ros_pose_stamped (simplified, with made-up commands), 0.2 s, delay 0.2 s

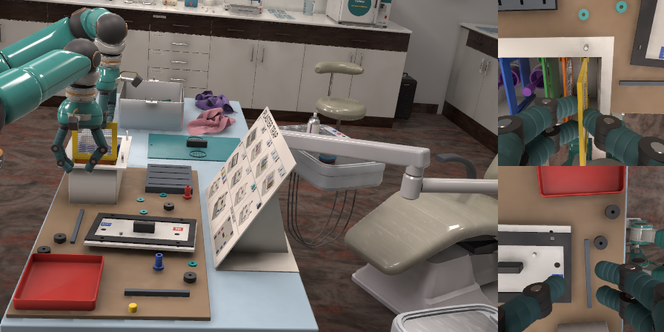R 398 -189 208, -2 1 -100, -100 0 2, 24, tips 0 -21 145, 12 20 147, -12 20 146. L 425 51 228, -7 6 -100, -7 -100 -6, 0, tips 0 8 145, 12 -9 146, -12 -7 147. Base. Camera 571 -1431 720, 14 92 -37, 99 -11 10
right_pose: {position: {x: 0.3985, y: -0.1886, z: 0.2076}, orientation: {x: 0.706, y: -0.708, z: -0.010, w: 0.006}}
right_gripper: {position: 0.0238}
right_thumb: {thumb_x: 0.0000, thumb_y: -0.0211, thumb_z: 0.1452}
right_index: {index_x: 0.0115, index_y: 0.0196, index_z: 0.1466}
right_middle: {middle_x: -0.0115, middle_y: 0.0201, middle_z: 0.1460}
left_pose: {position: {x: 0.4254, y: 0.0515, z: 0.2282}, orientation: {x: -0.998, y: 0.033, z: 0.035, w: 0.031}}
left_gripper: {position: 0.0000}
left_thumb: {thumb_x: 0.0000, thumb_y: 0.0083, thumb_z: 0.1455}
left_index: {index_x: 0.0115, index_y: -0.0085, index_z: 0.1463}
left_middle: {middle_x: -0.0115, middle_y: -0.0066, middle_z: 0.1469}
base: {forward: 0.0000, left: 0.0000, turn_left: 0.000}

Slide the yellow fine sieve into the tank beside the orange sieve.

right_pose: {position: {x: 0.3985, y: -0.1883, z: 0.2075}, orientation: {x: 0.706, y: -0.708, z: -0.010, w: 0.006}}
right_gripper: {position: 0.0239}
right_thumb: {thumb_x: 0.0000, thumb_y: -0.0212, thumb_z: 0.1452}
left_pose: {position: {x: 0.4263, y: 0.0513, z: 0.1903}, orientation: {x: -0.998, y: 0.035, z: 0.037, w: 0.032}}
left_thumb: {thumb_x: 0.0000, thumb_y: -0.0048, thumb_z: 0.1391}
left_index: {index_x: 0.0115, index_y: 0.0007, index_z: 0.1426}
left_middle: {middle_x: -0.0115, middle_y: 0.0050, middle_z: 0.1412}
base: {forward: -0.0001, left: 0.0000, turn_left: 0.000}
